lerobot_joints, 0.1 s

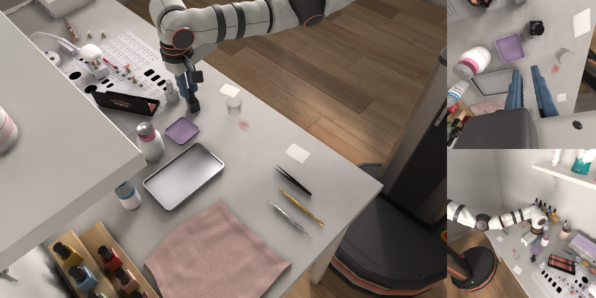R joints 41 36 53 27 -99 65, 451 -482 879, 0 0 -100, -100 -7 0, 18. Torso joints 796. Camera 772 58 1477, -36 -47 -81, -73 68 -7
{"j1.pos": 41.0, "j2.pos": 36.0, "j3.pos": 53.3, "j4.pos": 26.6, "j5.pos": -99.3, "j6.pos": 64.9, "grip.pos": 18, "t1.pos": 795.8}

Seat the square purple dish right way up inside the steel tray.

{"j1.pos": 41.2, "j2.pos": 36.2, "j3.pos": 53.9, "j4.pos": 26.7, "j5.pos": -100.1, "j6.pos": 65.0, "grip.pos": 18, "t1.pos": 768.7}
